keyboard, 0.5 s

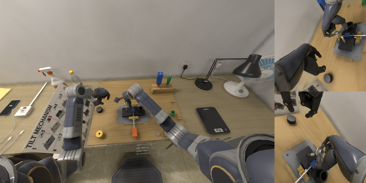R -73 620 404, 3 99 -11, -49 11 87, 20, tips 17 23 107, 17 70 108, 6 45 65, -10 43 57, -21 41 52. L -226 575 396, -4 100 4, -59 1 -81, 20, tips 15 -22 124, 15 -71 125, 6 -43 74, -10 -40 66, -22 -39 60. Base. Head -4 50. Camera 758, 0 77 64, 100 0 0

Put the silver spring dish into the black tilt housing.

R> a3 f1 s9 i3 l6 x15
